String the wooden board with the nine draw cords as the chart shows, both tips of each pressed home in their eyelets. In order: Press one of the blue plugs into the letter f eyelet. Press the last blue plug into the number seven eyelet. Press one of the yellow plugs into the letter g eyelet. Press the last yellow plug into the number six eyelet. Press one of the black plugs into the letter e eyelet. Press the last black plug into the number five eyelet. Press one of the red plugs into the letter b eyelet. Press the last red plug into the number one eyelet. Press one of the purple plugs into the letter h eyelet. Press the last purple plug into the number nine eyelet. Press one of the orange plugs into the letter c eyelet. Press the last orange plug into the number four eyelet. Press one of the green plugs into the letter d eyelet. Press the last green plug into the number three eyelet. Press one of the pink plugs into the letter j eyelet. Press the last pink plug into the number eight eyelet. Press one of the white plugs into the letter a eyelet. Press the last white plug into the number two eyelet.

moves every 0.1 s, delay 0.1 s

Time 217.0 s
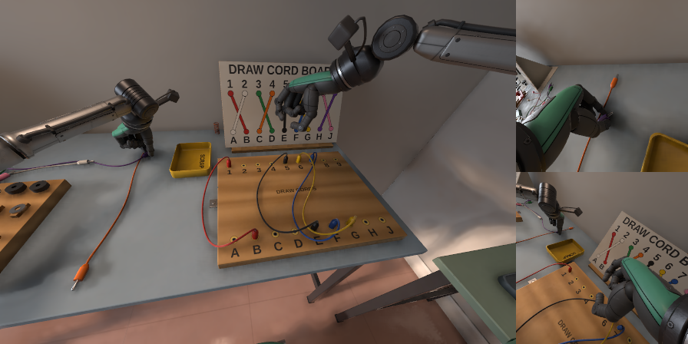C543 R516547345472595488443494582013t517527607i517568608m507543575r490540566l479539560e608507275 L413586364500600501587501451001t515465625i515441627m506456574r490460566l478461560e403539271

Lt501492497i502511496m500500498r500500499l501500499
Lt501488495i503515494m500500497r500500497l501500497
Lm500500497
Lt501487496m500500497r500500497l501500497
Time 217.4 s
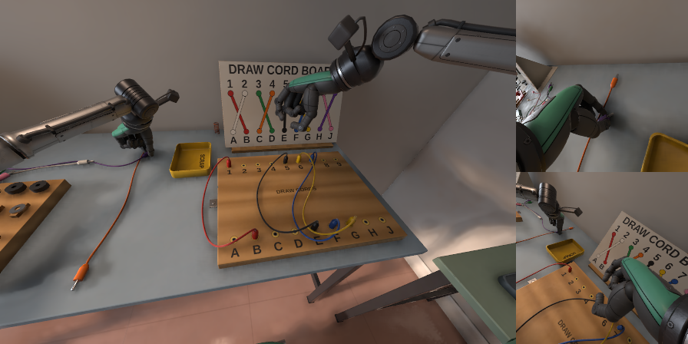C543 R516547345472595488443494582013t517527607i517568608m507543575r490540566l479539560e608507275 L413586364500600501587501451001t515465624i516443626m506456572r490460564l479461558e403539271

Lt502488497i502513496m500500497r500500497
Lm500500497l501500498
Lt502488496m500500497r500500497l500500498
L501503500
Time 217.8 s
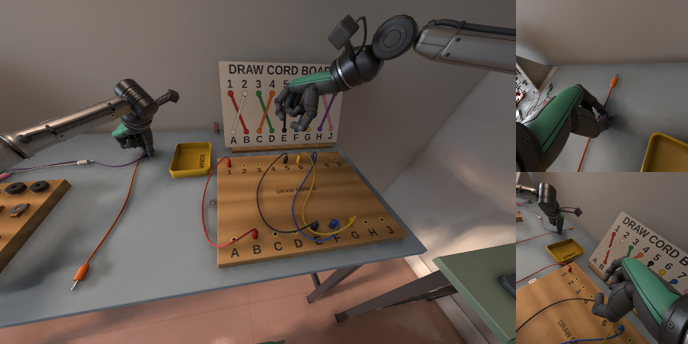C543 R516547345472595488443494582013t517527607i517568608m507543575r490540566l479539560e608507275 L413586364500600501587501451001t515465625i517443626m506456568r490460560l479461555e403539271

L501500500m500500497r500499497l500500498
L501495501
L498487502499502500500m500500497l500499498
L493480504500504500500
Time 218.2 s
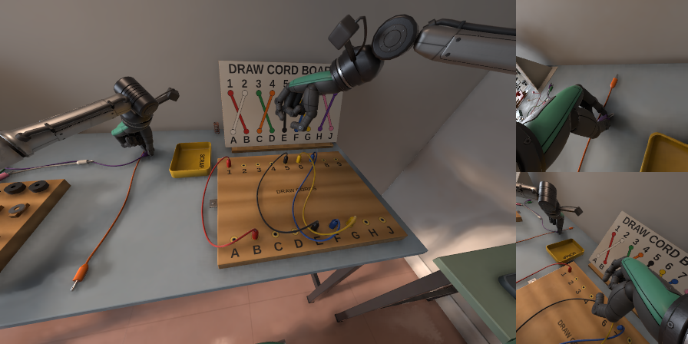C543 R516547345472595488443494582013t517527607i517568608m507543575r490540566l479539560e608507275 L413585364500600500587500450001t515465624i517443626m506456565r490459557l479461553e404539271

L486477508500507500500m500499498r500499499l500499499
L479475511500511500500
L475470510500513500500e492485495
L473464507501514500500t502487496r499499499l500499499e489483493
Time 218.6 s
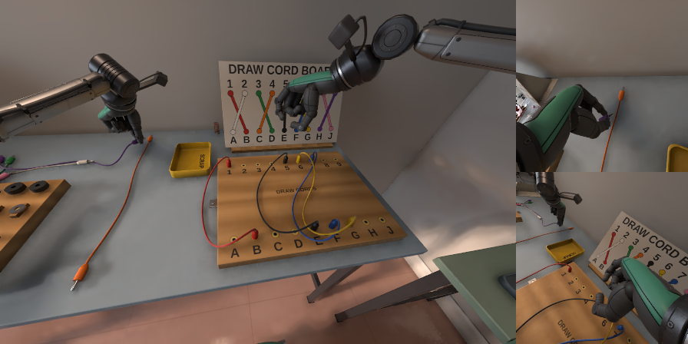C543 R516547345472595488443494582013t517527607i517568608m507543575r490540566l479539560e608507275 L406575367500600499580500439001t515466624i517443626m506455563r490458557l478460551e403535271

L476458501501514500500e488483491
L478453495500514500500e488483489
L480450492500513500500e490482490
L480450492500512500500e493481491
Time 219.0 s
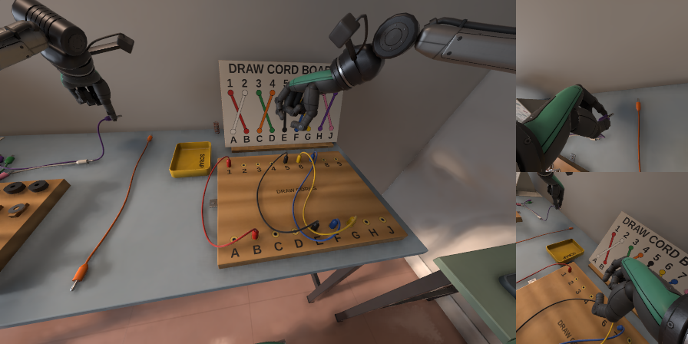C543 R516546345472595488443494582013t517527607i517568608m507543575r490540566l479539560e608507275 L396556367500600499565500424001t515465624i517443626m506455563r490458556l478459551e398527267

L480450492501512500500
L481451492500513500500
L480450492500513500500t503487496i501512496r500499500
L482451492500512500500
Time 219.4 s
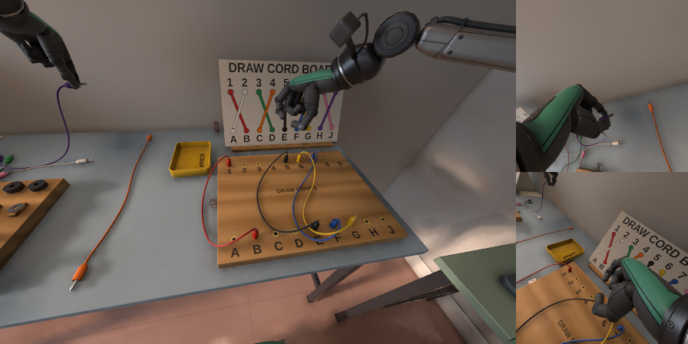C544 R516546344472595488443494582013t517527607i517568608m507543575r490540566l479539560e608507275 L387534364500600500550499413001t515465624i517443626m506455563r490458556l478459551e396519264

L491457493500512501500
L502465494500511501500
L519477496500510500500
L535488497500509500500
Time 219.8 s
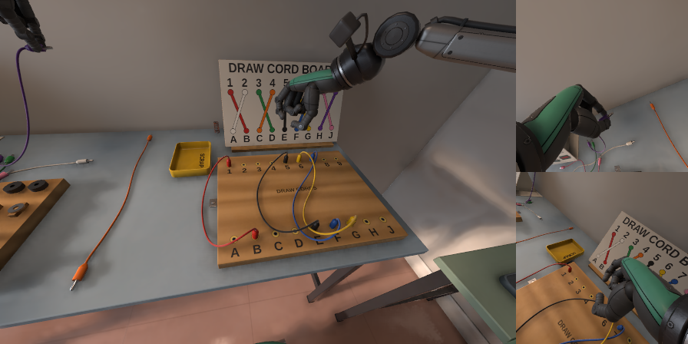C544 R516546344472595488443494582013t517527607i517568608m507543575r490540566l479539560e608507275 L385517361500600500534500406001t516465624i516443626m506455563r490457556l478459550e401509265

L546496498500508501500e497500499
L551500499500508500500
L554501499500508499500
L556502499500508499500
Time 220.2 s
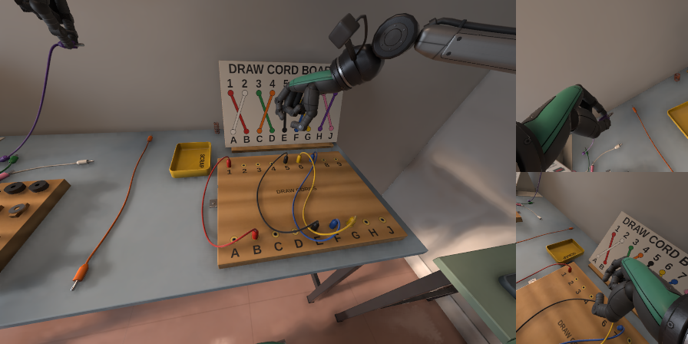C543 R516546345472595488443494582013t517527607i517568608m507543575r490540566l479539560e608507275 L406515361500600500521500402001t517465624i516443626m506455563r490457556l478459550e400510265

L555502499500508500500
L554502499500508500500
L554501498500508500500e513499509
L551503497500509500500e513498509
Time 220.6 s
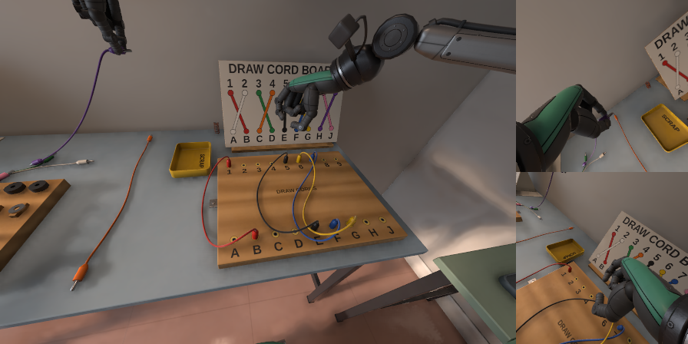C543 R516546345472595488443494582013t517527607i517568608m507543575r490540566l479539560e608507275 L430516361500600500510500400001t517465624i516443626m506455563r490457556l478459550e404511268

L539507492500511499500e503504504
L524512485500513499500e490511497
L505521476499516500500e475518487
L491526469500519500500e465524479
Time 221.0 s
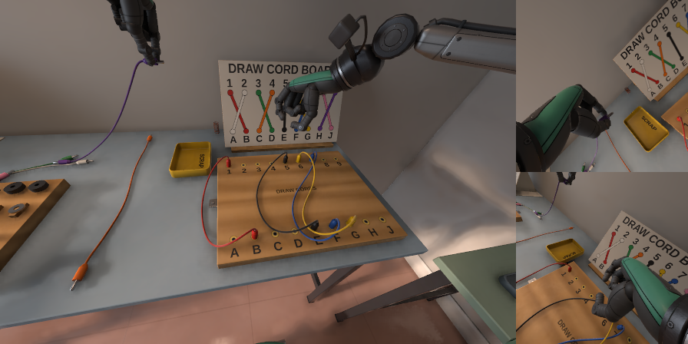C543 R516546345472595488443494582013t517527607i517568608m507543575r490540566l479539560e607507275 L444521356499600500492500400001t517465624i516443626m506455563r490457556l478459550e405513270

L482529464500520499500
L478531462499520499500
L477531462499521500500
L477531462499522500500
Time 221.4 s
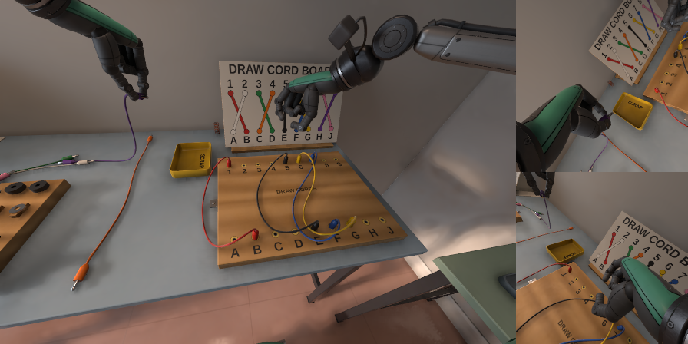C543 R516547345472595488443494582013t517527607i517568608m507543575r490540566l479539560e608507275 L438534341500600501463500407001t517465624i516443626m506455563r490457556l478459550e390525258

L477531462499521500500
L477531462499521500500
L478531462499521500500
L478532462499521500500
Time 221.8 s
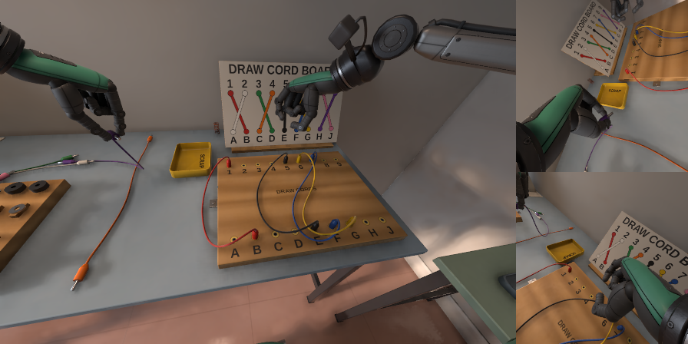C543 R516547345472595488443494582013t517527607i517568608m507543575r490540566l479539560e608507275 L428547324499600500436500424001t517465624i516443626m506455563r490457556l478459550e378534242

L477532463499521500500
L477532462499521500500
L477532462500520500500
L477533462499520500500t500487496
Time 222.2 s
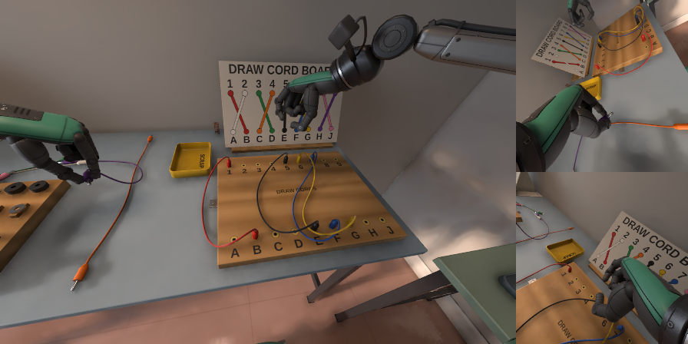C543 R516547345472595488443494582013t517527607i517568608m507543575r490540566l479539560e608507275 L419561308500600500415500447001t517465624i516443626m506455563r490457556l478459550e373537224

L477533462499520500500
L478533463499519500500
L480531467499517500500
L484529472499515500500
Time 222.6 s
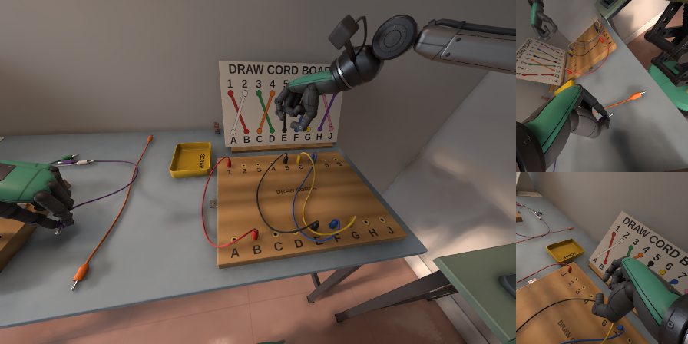C543 R516547345472595488443494582013t517527607i517568608m507543575r490540566l479539560e608507275 L410575292500600500404500473001t516465624i516443626m506455563r490457556l478459550e372533208

L489524481499510500500
L493519490500505500500
L496512496500502500500
L499507498
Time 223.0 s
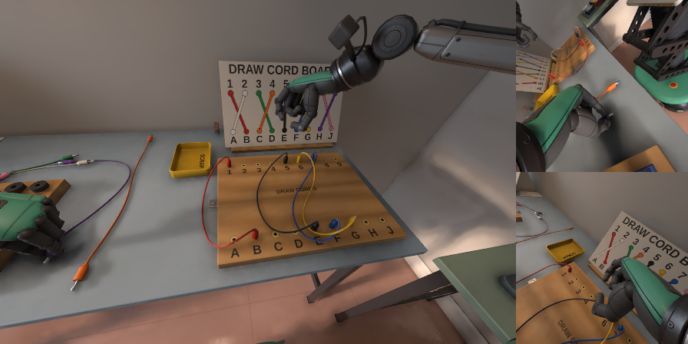C543 R516547345472595488443494582013t517527607i517568608m507543575r490540566l479539560e608507275 L406585285500600500401500486001t516465624i516443626m506455563r490457556l478459550e372531203

L500503500
hold
hold
hold
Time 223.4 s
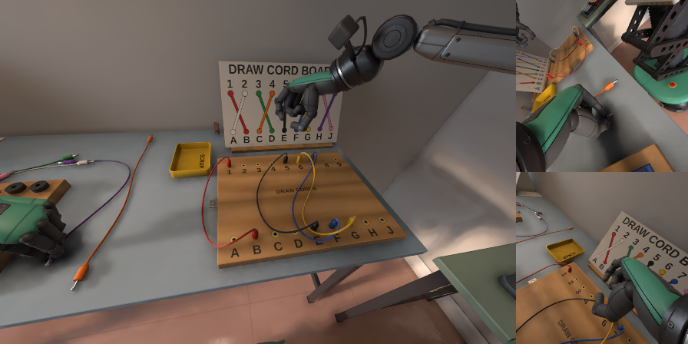C543 R516547345472595488443494582013t517527607i517568608m507543575r490540566l479539560e608507275 L406586285500600500401500486001t516465624i516443626m506455563r490457556l478459550e372531203

hold
hold
hold
hold
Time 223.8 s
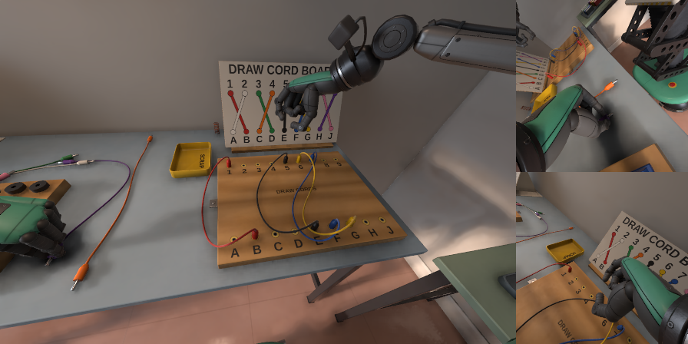C543 R516547345472595488443494582013t517527607i517568608m507543575r490540566l479539560e608507275 L406586285500600500401500486001t516465624i516443626m506455563r490457556l478459550e372531203

hold
R498497498502498500500 Lt501492498i501507498
R495493495505495499500 Lt500499500i500501500
R490488492509492499500 Lt500501500i500499500
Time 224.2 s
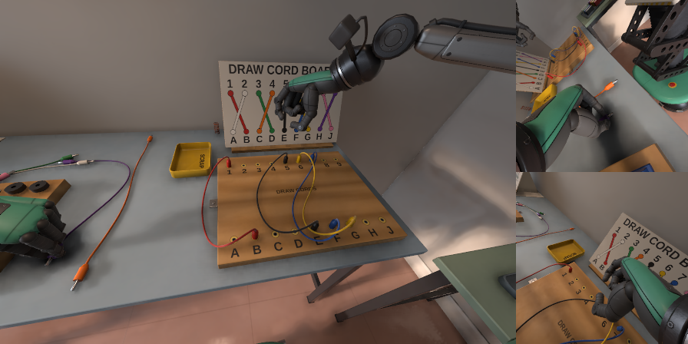C543 R516546344473596489441492581013t517527607i517568608m507543575r490540566l479539560e608507275 L406586284500600500401500486001t516466625i516443626m506455563r490457556l478459550e372531203

R486485489512489499500 L500501500t500501500i500498500
R484482487514487498500 Lt500501500i500497500
R482480485516485498500 L500500500t500502500i499497500
R481478484517484498500 L500497500t500507499i499490499m500501503r500502502l500501502
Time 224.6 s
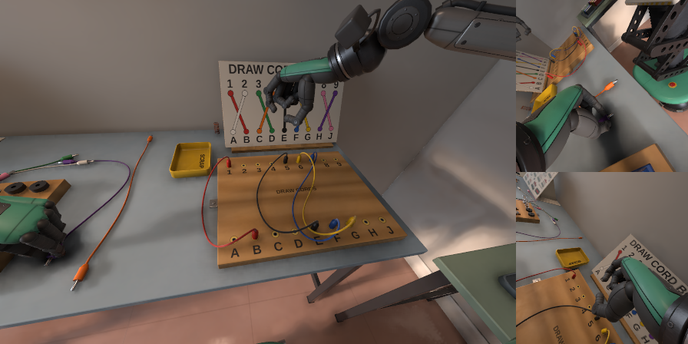C543 R510539340476597503428480567013t517527607i517568608m507543575r490540566l479539560e608506274 L406586285500600500401500486004t516468625i516442626m506455563r490457556l478459550e372531203

R482478484517483498500 L500493500t500507499i499488499m500500504r500501504l501502505
R482478484517483498500 L500486500t500503499i500493499m500503505r500503504l501501504
R482480483517484498500 L500481500500498500500t500499500i500499500m500501506r500501505l501501506
R482480484517484499500 L500480502500493500500i500502500m500500504r500500504
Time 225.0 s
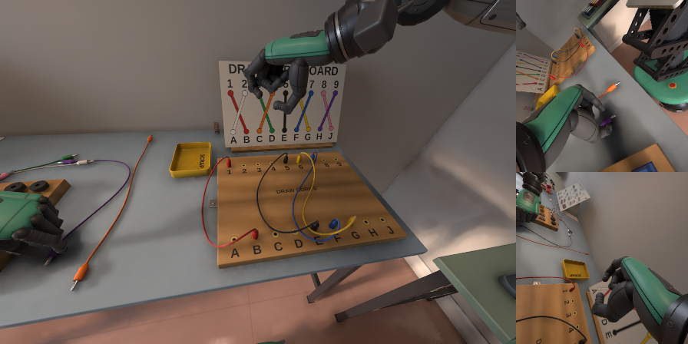C543 R502530333476594523414468539013t517527607i517568608m507543575r490540566l479539560e608504273 L406582285500600500401500485014t515474624i515432625m507457568r490459560l478460555e372531203

R482479484517484499500 L499482504500487500500i500502500m500499504r500500504
R482479484516484498500 L499486506500481500500i500502500m500499503l500500502
R482480485516484498500 L499490508500477500500r500500502e501495488
R484482486515485499500 L498492509500474500500m500500502
